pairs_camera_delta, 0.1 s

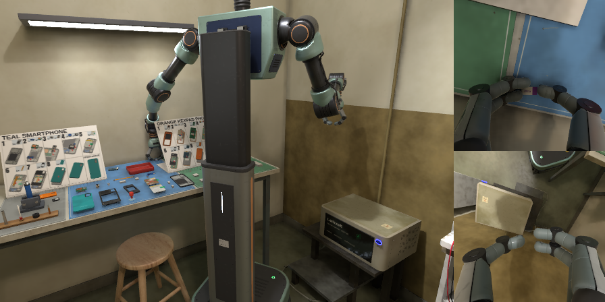R 564 -138 1447, 3 96 27, -78 -15 61, 13, tips 0 -15 130, 12 14 130, -12 15 131. L -442 58 1716, 3 96 28, -74 21 -64, 15, tips 0 20 129, 12 -7 130, -12 -18 130. Base. Camera 511, -3 -96 -27

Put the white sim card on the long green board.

R: position x=+0 y=+0 z=+0 rotation rx=+0.1 ry=+0.0 rz=+0.0 grip=+1 thumb thumb_x=+0 thumb_y=+0 thumb_z=+0 index index_x=+0 index_y=+0 index_z=+0 middle middle_x=+0 middle_y=+0 middle_z=+0 | L: position x=+0 y=-2 z=+0 rotation rx=-0.1 ry=+0.0 rz=+0.0 grip=-5 thumb thumb_x=+0 thumb_y=-5 thumb_z=-1 index index_x=+0 index_y=+0 index_z=-1 middle middle_x=+0 middle_y=+3 middle_z=-1
